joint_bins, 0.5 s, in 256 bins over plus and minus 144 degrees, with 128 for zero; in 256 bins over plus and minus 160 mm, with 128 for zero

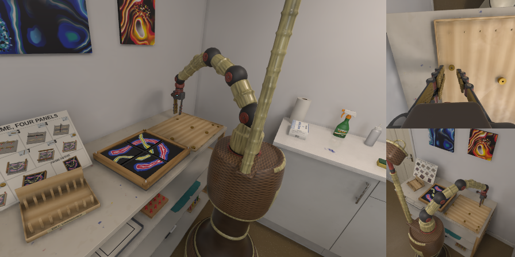R joints 27 45 18 63 0 54 64, 694 -333 934, 0 0 -100, -100 1 0, 33. Torso joints 265. Base. Camera -106 883 1515, 41 -79 -45, -86 -51 10

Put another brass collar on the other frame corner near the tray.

128 130 129 128 128 125 128 64 128 128 128 128
